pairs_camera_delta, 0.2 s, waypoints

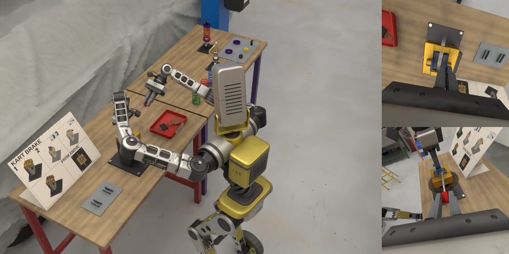R -232 -126 2097, -50 86 -10, -79 -40 46, 16. L -331 19 2006, 2 74 67, -49 59 -64, 4. Base. Camera 1597, -2 -74 -68

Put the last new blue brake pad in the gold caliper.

R: position x=+1 y=-1 z=-1 rotation rx=+0.0 ry=-0.1 rz=+0.1 grip=-16 | L: position x=+1 y=+4 z=+3 rotation rx=+0.1 ry=+0.0 rz=+0.1 grip=-4 | base forward=+0 left=+0 turn_left=+0.0
